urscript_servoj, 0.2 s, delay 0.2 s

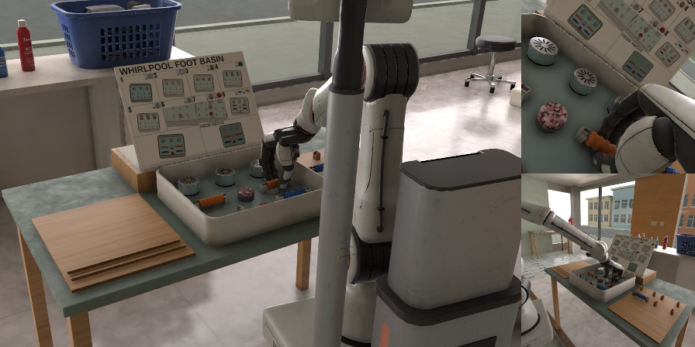R joints 10 -2 125 27 28 -56, 581 -17 40, 3 1 -100, 98 20 3, 21, tips 21 46 176, 33 88 178, 9 88 177, -14 61 79, -31 60 72. Torso joints 347. Base. Camera -795 582 754, 84 -34 -42, -36 -93 2
servoj([0.1719, -0.0404, 2.1793, 0.4673, 0.4903, -0.9703])
rq_move(215)
set_thumb([0.021, 0.046, 0.176])
set_index([0.033, 0.088, 0.178])
set_middle([0.009, 0.088, 0.177])
set_ring([-0.014, 0.061, 0.079])
set_little([-0.031, 0.060, 0.072])
set_torso([0.347])
set_base([0.000, 0.000, 0.0000])

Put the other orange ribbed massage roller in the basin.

servoj([0.1712, -0.0362, 2.1802, 0.4762, 0.4841, -0.9762])
rq_move(243)
set_thumb([0.022, 0.056, 0.174])
set_index([0.033, 0.084, 0.176])
set_middle([0.009, 0.083, 0.175])
set_ring([-0.015, 0.060, 0.080])
